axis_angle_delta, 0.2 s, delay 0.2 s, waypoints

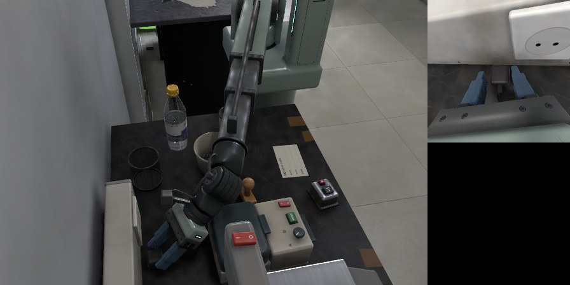R 475 757 46, 72 25 -65, 25 -96 -10, 49. Camera 430 1193 818, -13 -70 -70, -98 18 0

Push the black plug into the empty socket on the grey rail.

position: 0.3 0.0 -0.6; rotation: -0.46 0.86 -0.23 0.1; gripper: 0.9
